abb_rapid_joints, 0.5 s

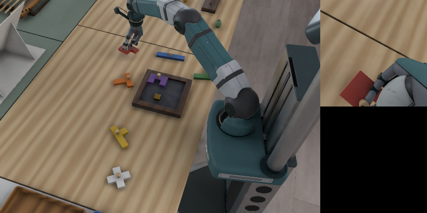R joints 48 60 55 64 72, 524 -462 61, 31 52 -80, -41 -69 -60, 9, tips 22 15 126, 20 39 112, 5 40 64. Torso joints 575. Base. Camera 297 764 1151, 3 -63 -78, -99 -10 4
MoveAbsJ [48.1,60.0,55.5,64.5,72.5], vmax, fine, tool0;
g_MoveTo 9.4;
Set_thumb [21.9,15.1,125.8];
Set_index [20.0,39.1,111.6];
Set_middle [5.3,39.9,64.2];
Set_torso [574.7];
Set_base [0.0,0.0,0.0];

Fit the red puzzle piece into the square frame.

MoveAbsJ [45.6,47.4,75.6,57.8,42.6], vmax, fine, tool0;
g_MoveTo 0.0;
Set_thumb [22.3,23.3,125.2];
Set_index [20.1,34.5,108.2];
Set_middle [5.3,39.8,64.2];
Set_base [0.1,0.0,0.0];
